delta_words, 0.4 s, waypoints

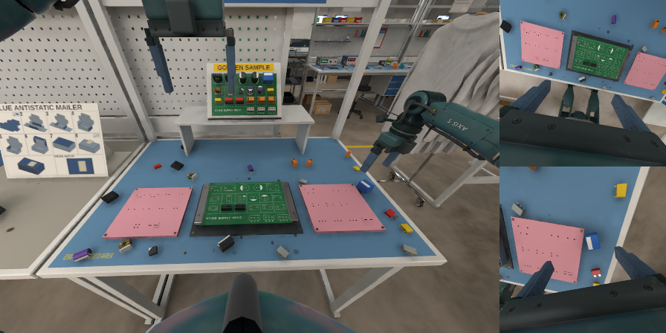R 431 353 444, -13 99 0, 91 12 39, 110. L -96 79 347, 0 100 0, 100 0 3, 110. Base. Camera 480, 0 63 78, 100 0 0

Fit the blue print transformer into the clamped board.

R right 19 up 11 away 3 tipnear 1 ccw 1 tipright 8 L right 0
